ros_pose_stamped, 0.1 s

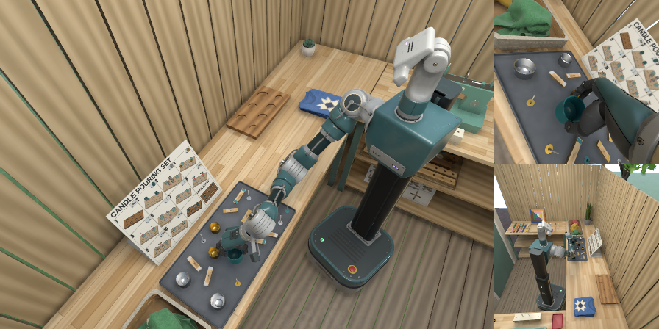R 663 -144 101, 0 1 -100, 77 -64 0, 55, tips 15 11 124, 24 81 125, 6 81 125, -10 42 56, -22 41 51. Base. Camera 836 267 1187, -33 -51 -79, -79 62 -6
pose: {position: {x: 0.6626, y: -0.1441, z: 0.1005}, orientation: {x: -0.905, y: -0.426, z: -0.003, w: 0.004}}
gripper: {position: 0.0546}
thumb: {thumb_x: 0.0149, thumb_y: 0.0111, thumb_z: 0.1242}
index: {index_x: 0.0241, index_y: 0.0805, index_z: 0.1251}
middle: {middle_x: 0.0062, middle_y: 0.0809, middle_z: 0.1251}
ring: {ring_x: -0.0100, ring_y: 0.0419, ring_z: 0.0564}
little: {little_x: -0.0216, little_y: 0.0411, little_z: 0.0515}
base: {forward: 0.0000, left: 0.0000, turn_left: 0.000}

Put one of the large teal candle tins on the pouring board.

pose: {position: {x: 0.6389, y: -0.1676, z: 0.1295}, orientation: {x: -0.905, y: -0.426, z: -0.002, w: 0.004}}
gripper: {position: 0.0399}
thumb: {thumb_x: 0.0158, thumb_y: 0.0203, thumb_z: 0.1243}
index: {index_x: 0.0230, index_y: 0.0752, index_z: 0.1253}
middle: {middle_x: 0.0062, middle_y: 0.0767, middle_z: 0.1245}
ring: {ring_x: -0.0100, ring_y: 0.0419, ring_z: 0.0563}
little: {little_x: -0.0213, little_y: 0.0414, little_z: 0.0507}
